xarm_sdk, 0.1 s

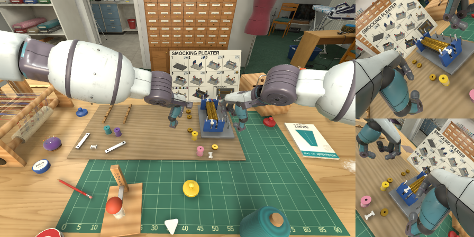R 671 -213 147, 1 -1 -100, 93 36 1, 30, tips 24 24 134, 23 94 140, 8 54 93. L 714 2 113, 1 0 -100, -95 31 -1, 18, tips 24 -31 133, 25 -85 135, 9 -54 92. Base. Head 0 41. Camera 193 0 583, 75 0 -66, 0 -100 0
right.set_servo_cartesian([671.0, -213.0, 146.8, 179.6, 0.7, 111.3])
right.set_gripper_position(215)
right.move_thumb(23.9, 23.9, 134.2)
right.move_index(23.5, 94.4, 140.1)
right.move_middle(8.1, 54.3, 92.7)
left.set_servo_cartesian([714.1, 2.0, 112.7, -179.7, 0.4, -108.2])
left.set_gripper_position(126)
left.move_thumb(24.1, -31.4, 132.8)
left.move_index(25.4, -84.9, 135.4)
left.move_middle(8.6, -53.9, 92.4)
base.move(0.0, 0.0, 0.0)
head.move(0.0, 41.4)

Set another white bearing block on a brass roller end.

right.set_servo_cartesian([631.2, -171.5, 137.7, 180.1, 0.5, 103.6])
right.set_gripper_position(152)
right.move_thumb(23.8, 29.5, 133.0)
right.move_index(24.9, 88.7, 135.1)
right.move_middle(8.1, 54.2, 92.6)
left.set_servo_cartesian([704.2, 58.9, 101.0, -180.1, -0.1, -115.2])
left.move_thumb(24.2, -30.9, 132.3)
left.move_index(25.4, -84.8, 135.6)
left.move_middle(8.6, -53.9, 92.3)
base.move(-0.1, 0.0, 0.0)
head.move(0.0, 41.5)
